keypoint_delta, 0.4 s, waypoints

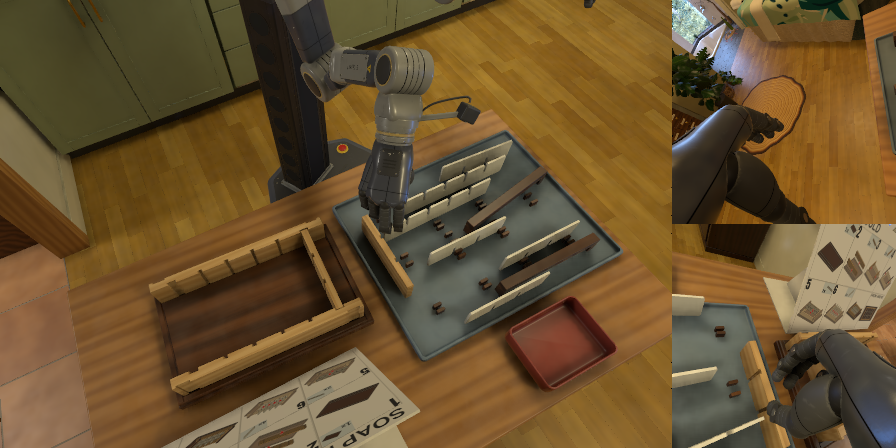R 71 634 388, 6 100 -5, -28 -3 -96, 20, tips 15 30 124, 23 64 125, 6 64 125, -10 40 66, -21 39 60. L 393 493 788, 0 100 0, -83 0 55, 96, tips 15 12 123, 21 -106 124, 4 -106 125, -13 -107 122, -28 -104 102. Base. Camera 759, -4 86 51, 100 5 0

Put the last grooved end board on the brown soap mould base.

R494514475509501500470502513t500500500i500500500m500500500r500500500l500500500 L500500500500500500500500500 B500500500
